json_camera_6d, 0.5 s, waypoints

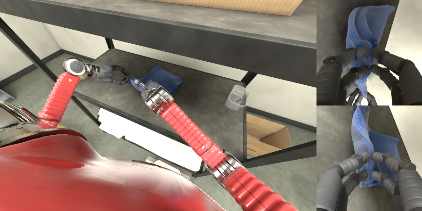R -47 -85 568, -21 -30 93, 58 -81 -12, 0, tips 20 -5 148, 18 11 146, -18 8 144, -18 -9 147. L -180 -162 623, 69 -2 73, 26 -92 -28, 1, tips 16 9 147, 18 -8 145, -18 -6 144, -18 10 147. Head 25 54. Camera 1436, 0 -58 -81
{"right": {"position": [-0.047, -0.085, 0.568], "rotation": [-0.787, -0.511, -0.345, 0.578, -0.806, -0.125], "gripper": 0.000, "thumb": [0.020, -0.005, 0.148], "index": [0.018, 0.011, 0.146], "middle": [-0.018, 0.008, 0.144], "ring": [-0.018, -0.009, 0.147]}, "left": {"position": [-0.180, -0.162, 0.623], "rotation": [-0.677, -0.379, 0.630, 0.261, -0.925, -0.276], "gripper": 0.001, "thumb": [0.016, 0.009, 0.147], "index": [0.018, -0.008, 0.145], "middle": [-0.018, -0.006, 0.144], "ring": [-0.018, 0.010, 0.147]}, "head": [0.430, 0.949]}

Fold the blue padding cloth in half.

{"right": {"position": [-0.073, -0.018, 0.596], "rotation": [-0.801, -0.537, -0.265, 0.552, -0.833, 0.021], "gripper": 0.000, "thumb": [0.018, 0.028, 0.124], "index": [0.018, -0.033, 0.116], "middle": [-0.018, -0.029, 0.118], "ring": [-0.018, 0.033, 0.115]}, "left": {"position": [-0.209, -0.096, 0.650], "rotation": [-0.705, -0.347, 0.619, 0.351, -0.929, -0.120], "gripper": 0.000, "thumb": [0.018, -0.023, 0.126], "index": [0.018, 0.031, 0.118], "middle": [-0.018, 0.032, 0.117], "ring": [-0.018, -0.032, 0.115]}, "head": [0.430, 0.949]}
